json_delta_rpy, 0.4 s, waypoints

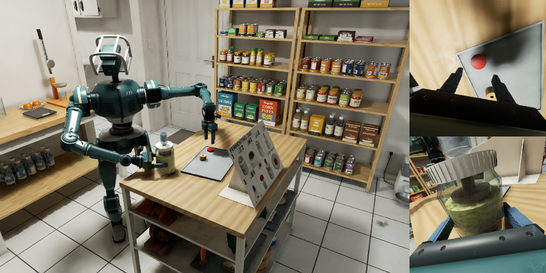R 470 169 64, 18 98 -11, 98 -18 -1, 103. L 369 480 87, 0 0 -100, 98 18 0, 66. Base. Camera 1824 -136 840, -84 34 -42, 38 93 -1

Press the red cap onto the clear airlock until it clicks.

{"right": {"position": {"x": 0.5, "y": 0.0, "z": 1.0}, "rotation": {"roll": 0.3, "pitch": 0.1, "yaw": 0.0}, "grip": 0.85}, "left": {"position": {"x": -4.2, "y": 11.5, "z": -20.8}, "rotation": {"roll": 0.0, "pitch": -0.1, "yaw": 0.3}}, "base": {"forward": 0.1, "left": 0.1, "turn_left": 0.0}}
